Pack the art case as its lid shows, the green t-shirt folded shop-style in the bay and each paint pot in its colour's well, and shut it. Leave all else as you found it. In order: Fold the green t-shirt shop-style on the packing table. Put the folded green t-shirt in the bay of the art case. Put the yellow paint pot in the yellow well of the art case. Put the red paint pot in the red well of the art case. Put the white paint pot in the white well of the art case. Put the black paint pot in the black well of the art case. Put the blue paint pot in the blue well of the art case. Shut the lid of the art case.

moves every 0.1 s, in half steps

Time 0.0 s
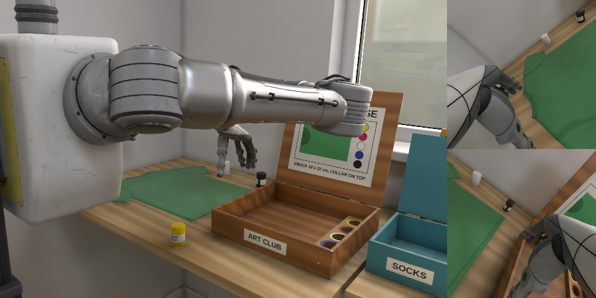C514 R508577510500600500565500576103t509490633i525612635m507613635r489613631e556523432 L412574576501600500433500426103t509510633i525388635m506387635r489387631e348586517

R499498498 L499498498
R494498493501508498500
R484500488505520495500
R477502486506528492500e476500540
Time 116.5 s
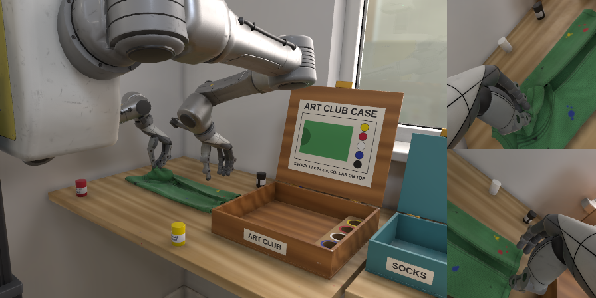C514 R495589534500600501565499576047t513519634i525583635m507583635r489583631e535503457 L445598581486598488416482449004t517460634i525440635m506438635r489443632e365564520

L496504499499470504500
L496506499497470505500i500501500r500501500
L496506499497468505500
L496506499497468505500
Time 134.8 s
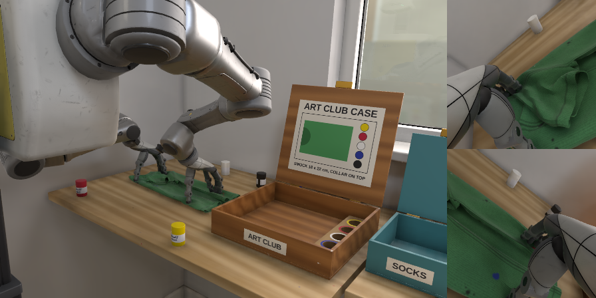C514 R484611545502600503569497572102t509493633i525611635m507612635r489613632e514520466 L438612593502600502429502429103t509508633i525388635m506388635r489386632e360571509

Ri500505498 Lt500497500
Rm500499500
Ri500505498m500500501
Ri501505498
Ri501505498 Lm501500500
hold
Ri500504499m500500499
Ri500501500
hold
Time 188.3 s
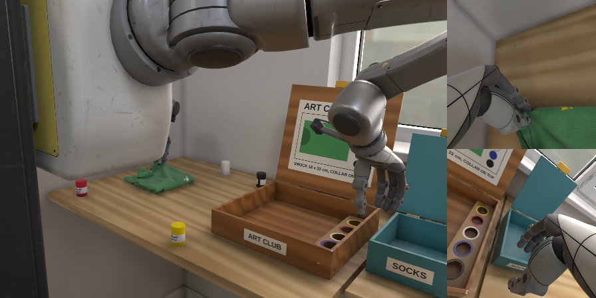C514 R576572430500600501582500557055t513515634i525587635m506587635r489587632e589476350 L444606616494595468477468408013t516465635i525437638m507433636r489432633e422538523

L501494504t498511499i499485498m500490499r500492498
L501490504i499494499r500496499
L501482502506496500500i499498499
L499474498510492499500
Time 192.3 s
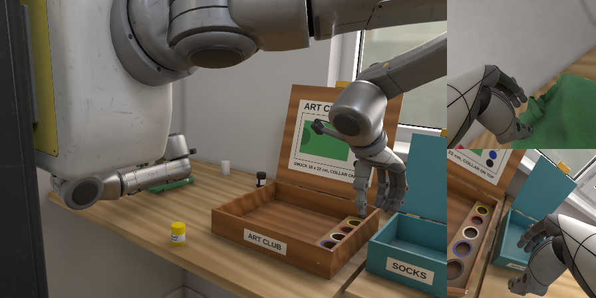C514 R576572430500600501582500557055t513515634i525587635m506587635r489587632e589476350 L435601582467586539555550434036t514476634i525423635m507423635r489423631e409579477

hold
hold
hold
hold
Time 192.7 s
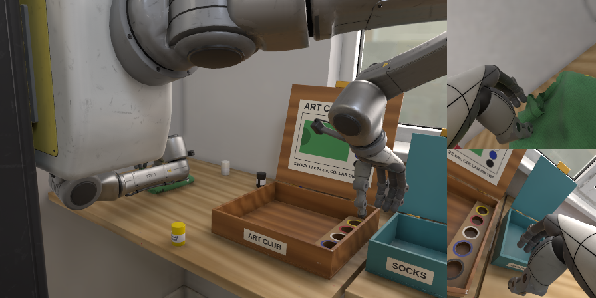C514 R576572430500600501582500557055t513515634i525587635m506587635r489587632e589476350 L434602582468586538555550434036t514476634i525423635m507423635r489423631e408579477

hold
L499498502
hold
hold
hold
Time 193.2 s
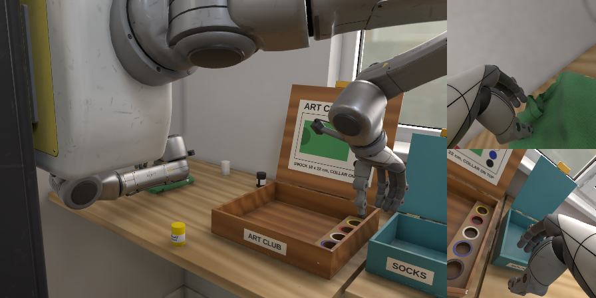C514 R576572430500600501582500557055t513515634i525587635m506587635r489587632e589476350 L434602583468587538555550434036t514476634i525423635m507423635r489423631e409579477

L498502501t500497500i500502500m500503500r500504500
L499504502t501496500i500504500m500505500r500505500
L499502504m500505500r500505500
L499502502t500497500i500504500m500505500r500505500
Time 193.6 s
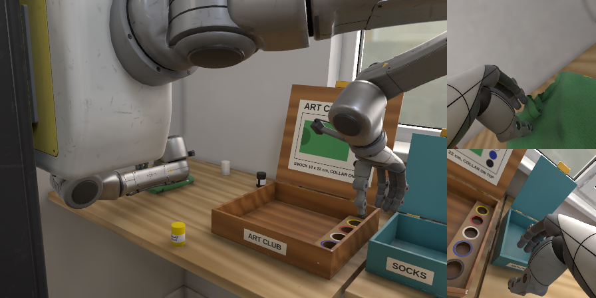C514 R576572430500600501582500557055t513515634i525587635m506587635r489587632e589476350 L435602583468587538555550434028t515472634i525427635m507428635r489428631e409579477

L497504503t500497500i500504500m500505500r500505500
L495504504i500504500m500505500r500505500
L495502504t500497500i500504500m500505500r500505500
L497502503t500497500i500504500m500505500r500505500
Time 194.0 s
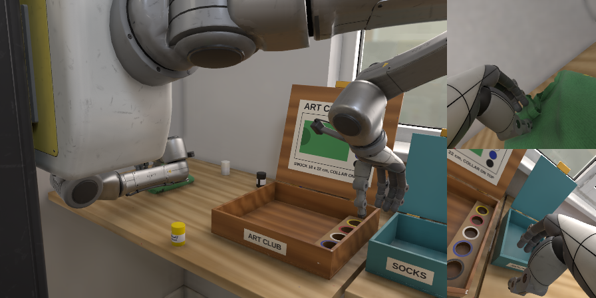C514 R576572430500600501582500557055t513515634i525587635m506587635r489587632e589476350 L434603584468587538555550434020t515469634i525431635m507434635r489434631e409579478

Lt500497500i500504500m500505500r500505500
Lt500497500i500504500m500505500r500505500
Lt501497500i500504500m500505500r500505500
Lt501496500i500504500m500505500r500506500
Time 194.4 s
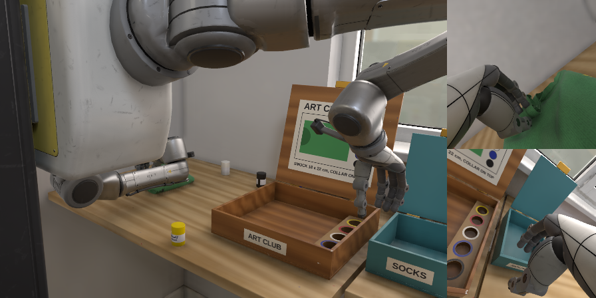C514 R576572430500600501582500557055t513515634i525587635m506587635r489587632e589476350 L434604584468587538555550434011t516466634i525436635m507440636r489440632e409579478

Li500504500m500505500r500506500
Lt501496500i500504500m500506499r500506500
Lt501496500i500505500m500506499r500505500
Li500505500m500505500
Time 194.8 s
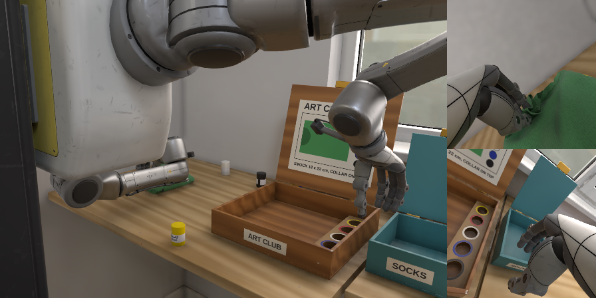C514 R576572430500600501582500557055t513515634i525587635m506587635r489587632e589476350 L434604584468587538555550434002t517462634i525441636m507446635r489447632e409579478

Lt501496500i500505500
Lt501495500i500505499
Lt501494500i500506499
Lt501496499i500504499
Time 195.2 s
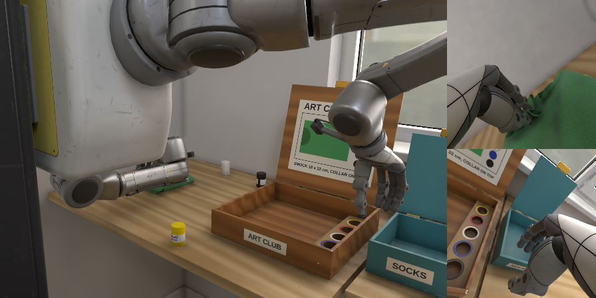C514 R576572430500600501582500557055t513515634i525587635m506587635r489587632e589476350 L434604584468587538555550434000t516462635i526445636m507446637r489448632e409579478

Lt501492498i499504499m499504498
L496498499t502487496i498506498m499506497
L492486500494496493500t502484495i498506498
L486470502486492487500t502485496
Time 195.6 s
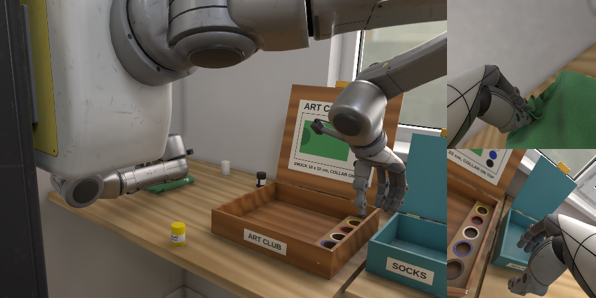C514 R576572430500600501582500557055t513515634i525587635m506587635r489587632e589476350 L433602585470589535558546433000t516462635i525447635m507446637r489448632e409579478

L484464502481490483500t502485496
L485470504483488482500t502485496
L484476502485484483500t502485496
L482482501486482485500t502485495
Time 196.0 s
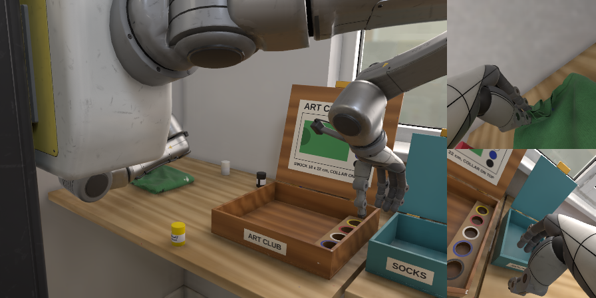C514 R576572430500600501582500557055t513515634i525587635m506587635r489587632e589476350 L430597585479596521570529435000t517461635i525446636m507446637r489448632e413577482

L482486503487480485500t502485495
L482488503487480485500t502485495
L482490501487480485500t502485495
L482490501489480484500t502485495
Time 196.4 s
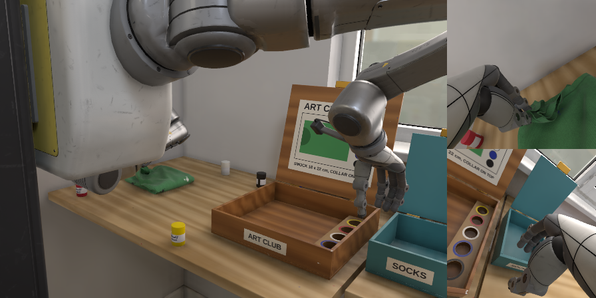C514 R576572430500600501582500557055t513515634i525587635m506587635r489587632e589476350 L426595585489599510582514444000t517461635i525446636m507446637r489448632e418574486

L480492502489480484500t502485495
L480492502488482487500t502485495
L485496500492488492500t502485495
L494498500497494497500t502485495
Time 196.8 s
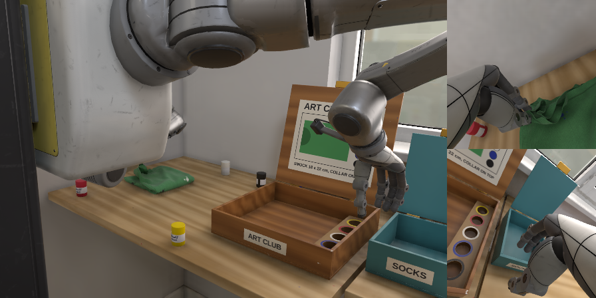C514 R576572430500600501582500557055t513515634i525587635m506587635r489587632e589476350 L423595585497600502588504453000t517461635i525446636m507446637r489448632e421571490

Lt502485495
Lt502485495
Lt502485495
Lt502485495
L492500500498494494500t502485495
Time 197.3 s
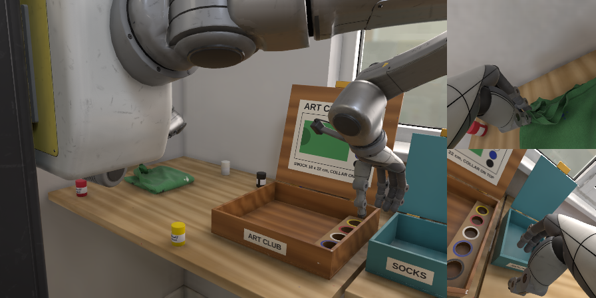C514 R576572430500600501582500557055t513515634i525587635m506587635r489587632e589476350 L423595585497600502589503454000t517461635i525446636m507446637r489448632e421571490

L484502500497486488500t502485495
L479502500496480485500t502485495
L482504501496478485500t502485495
L482504501496480485500t502485495
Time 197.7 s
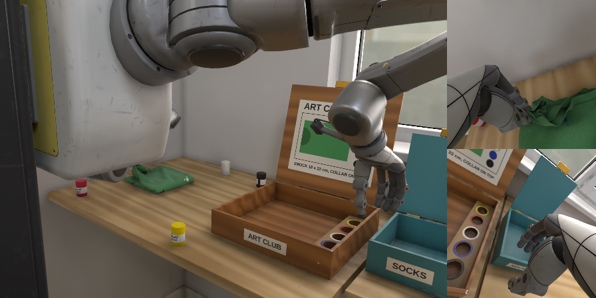C514 R576572430500600501582500557055t513515634i525587635m506587635r489587632e589476350 L419596585509600499594492467000t517461635i525446636m507446637r489448632e423569493

L481504499494480485500t502485495
L481506499494480485500t502485495e499490517
L481508499496480485500t502485496
L481510497496480485500t502485496
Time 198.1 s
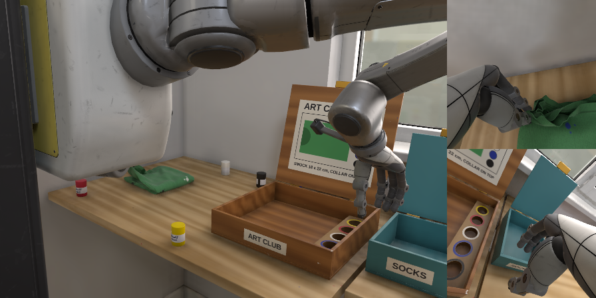C514 R576572430500600501582500557055t513515634i525587635m506587635r489587632e589476350 L416598585521598498596479483000t517461635i525446636m507446637r489448632e423568496

L481508497498478486500t502485495
L482510497499478488500t502486495
L484512496499478490500t502486495
L484512496499476490500t502486495
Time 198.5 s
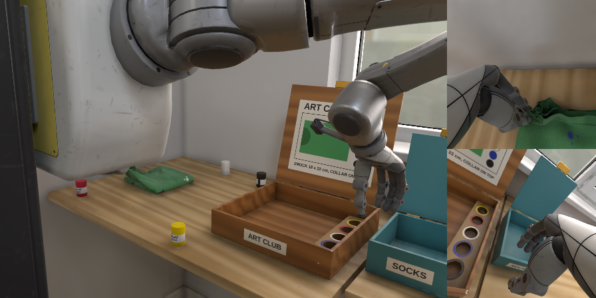C514 R576572430500600501582500557055t513515634i525587635m506587635r489587632e589476350 L412601584530595501595470499000t517461635i525446636m507446637r489448632e424566497

L484514494501476489500t502485496
L484516494502476491500t502485496
L484518496500478492500t502485496
L489512497500484494500t502486495
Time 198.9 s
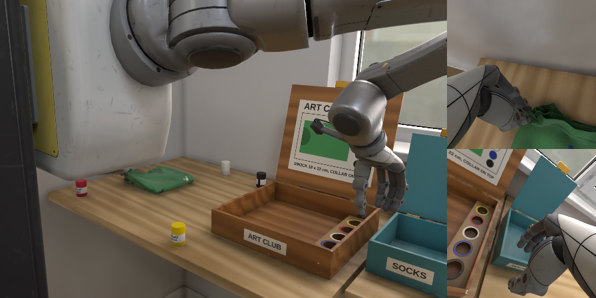C514 R576572430500600501582500557055t513515634i525587635m506587635r489587632e589476350 L409605583536593507592463515000t517460635i525446636m507446637r489448632e424566497

Lt502486495
L499498498500500500500t502486495
Lt502485495
Lt502485496
Lt502485496
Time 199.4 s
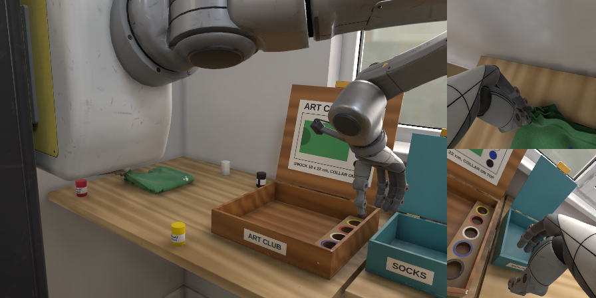C514 R576572430500600501582500557055t513515634i525587635m506587635r489587632e589476350 L409605583536593508592463516000t517461635i525446636m507446637r489448632e424566497

L498504499t501490497i499503499m500502498r500497500
L495510497t499501498i500491501m500490499r500488501
L493510498t498512499i501480500m500477501r500474502
L491504496t498515499i500478499m500483499r500482500
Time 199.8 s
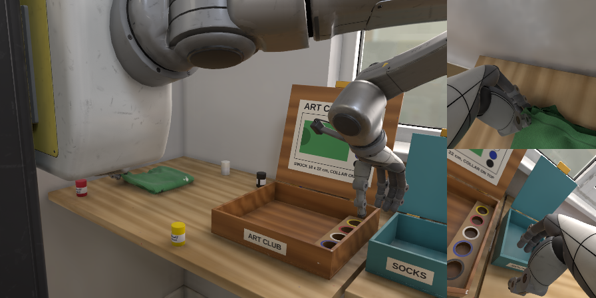C514 R576572430500600501582500557055t513515634i525587635m506587635r489587632e589476350 L409607583536593508592463516016t516466634i525435637m507431637r489430633e424566497

L489498497i500483498m500487499
L491492496i500492499r500496498
L495482497499502504500r500496499
L499470498498506509500
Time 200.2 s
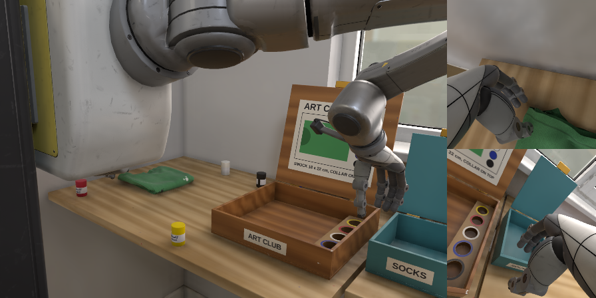C514 R576572430500600501582500557055t513515634i525587635m506587635r489587632e589476350 L407604583534594507592465515035t514475634i525423635m507423635r489423631e423567497

L500474500498506509500e510490507
hold
hold
hold
L502498499
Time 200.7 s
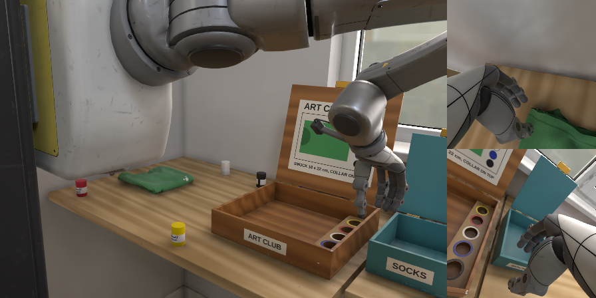C514 R576572430500600501582500557055t513515634i525587635m506587635r489587632e589476350 L407602583531595506594468513036t514475634i525423635m507423635r489423631e424566497

L508498498 B500501502
L514498498500502500500 B500502504
L520498497500504500500 B500502506
L524500497 B500503508
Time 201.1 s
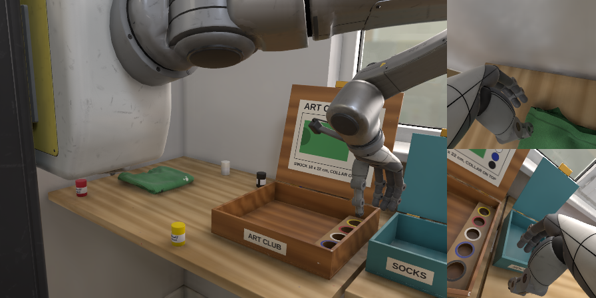C514 R575572432500600501582500557055t513515634i525587635m506587635r489587632e589476352 L408602583531595505594468513036t514475634i525423635m507423635r489423631e424565497

L530498496500504500500 B501504510
L536498496499506498500 B501505512
L543500496499506498500 B500506513
L546500495500506500500 B500506514
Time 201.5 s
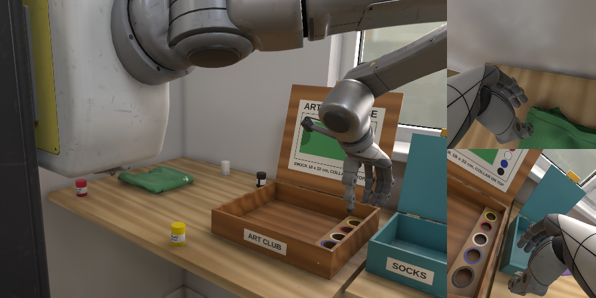C514 R572572439500600501580500560055t513515634i525587635m506587635r489587632e588476359 L408602583532595505594468513036t514475634i525423635m507423635r489423631e423565497

L550498494502506499500 B501507516
L556498493502506499500 B501507518
L560500494500508500500 B500508519
L564500492500508500500 B500509520
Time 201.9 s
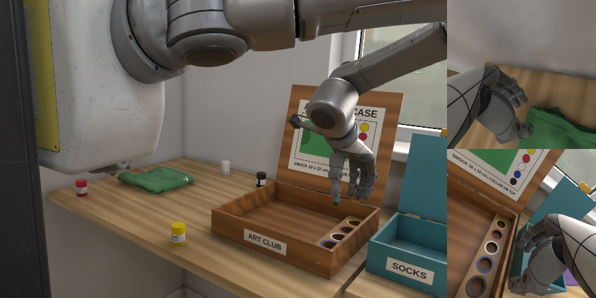C514 R567572448500600501577500564055t513515634i525587635m506587635r489587632e587476369 L408602583531595506594468513036t514475634i525423635m507423635r489423631e422565496

L566498492499508498500 B501509521
L571498493499510498500 B501509522
L575498494500510500500 B501509523
L576500491500508500500 B501510524
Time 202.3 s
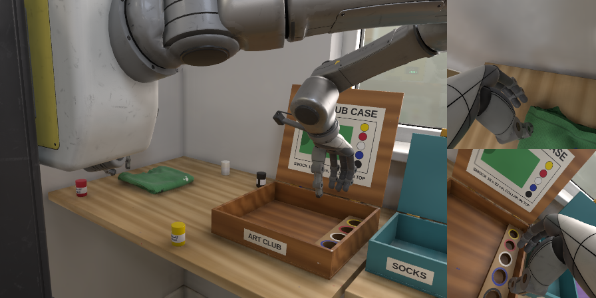C514 R560572459500600501572500569055t513515634i525587635m506587635r489587632e585476382 L408602583532595505594468513036t514475634i525423635m507423635r489423631e420563496

L575498492500508500500 B501510524
L575498492499510498500 B500510524
L576500491499510498500 B500510524
L576498491502510499500 B501510524
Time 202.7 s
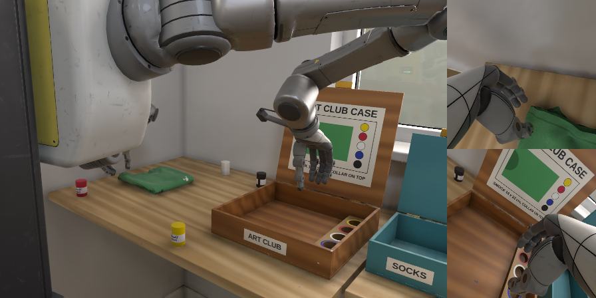C514 R551572471500600501567500574055t513515634i525587635m506587635r489587632e582476396 L408602582532595505594468513036t514475634i525423635m507423635r489423631e417561496

L576498491500510500500e529490494 B501510524
L575500492499510498500 B501510524
L573498492499510498500 B501510523
L570498491500508500500 B500509522
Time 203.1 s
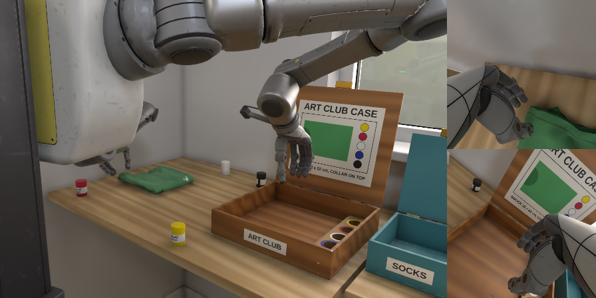C514 R542572483500600501561500579055t513515634i525587635m506587635r489587632e578476410 L408602583532595505594468513036t514475634i525423635m507423635r489423631e413559496

L568498491500508500500 B500509521
L564498492501508498500 B501509521
L560498494501508498500 B501508520
L555500495500508500500 B500507518
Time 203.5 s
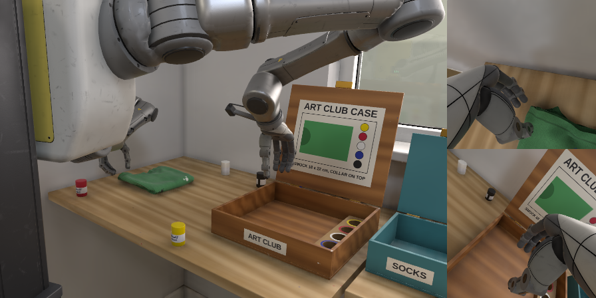C514 R533572492500600501556500583055t513515634i525587635m506587635r489587632e574476421 L408602583532595506594468513036t514475634i525423635m507423635r489423631e410556495

L552498494500508500500 B500507516
L548496493500506500500 B501507515
L542498495499504498500 B501506514
L536500496499504498500 B500505513
